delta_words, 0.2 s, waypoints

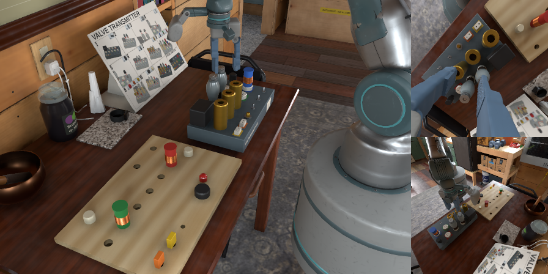R 38 489 1022, 0 100 1, -100 0 -10, 46. Camera 696, 0 59 80, 100 0 0

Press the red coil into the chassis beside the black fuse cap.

R left 36 down 6 near 56 ccw 1 close 3
